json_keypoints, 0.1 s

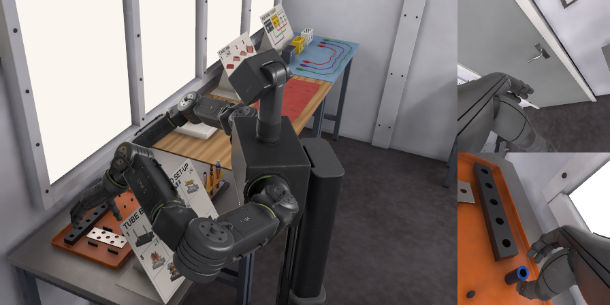R 547 -463 913, 0 0 -100, 99 14 0, 34, tips 13 16 105, 20 63 106, 5 63 105, -9 34 56, -18 33 50. L 493 165 1297, 0 0 -100, -100 0 0, 81, tips 13 10 103, 18 -89 104, 3 -90 105, -11 -90 102, -24 -88 86. Base. Camera 322 1102 2071, -13 -84 -53, -99 12 4
{"right": {"points": [547.2, -463.0, 1033.4, 520.1, -466.6, 913.4, 574.0, -459.0, 913.4], "thumb": [12.6, 15.8, 104.5], "index": [20.3, 62.8, 105.8], "middle": [5.5, 62.9, 105.2], "ring": [-8.8, 34.1, 55.6], "little": [-18.0, 32.5, 50.2]}, "left": {"points": [493.5, 165.1, 1417.0, 442.9, 165.2, 1297.1, 543.5, 165.2, 1296.9], "thumb": [12.7, 10.4, 103.3], "index": [17.7, -89.1, 104.2], "middle": [3.4, -89.6, 105.2], "ring": [-10.5, -90.1, 102.1], "little": [-23.7, -87.9, 85.7]}, "base": [0.0, 0.0, 0.000]}

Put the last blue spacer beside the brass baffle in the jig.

{"right": {"points": [546.2, -463.1, 1019.2, 519.6, -466.7, 899.2, 572.8, -459.2, 899.2], "thumb": [13.0, 16.2, 104.5], "index": [20.3, 62.4, 105.8], "middle": [5.5, 62.6, 105.3], "little": [-17.8, 32.5, 50.2]}, "left": {"points": [493.7, 165.1, 1417.0, 443.1, 165.2, 1297.1, 543.7, 165.2, 1296.8]}, "base": [0.2, 0.0, 0.000]}
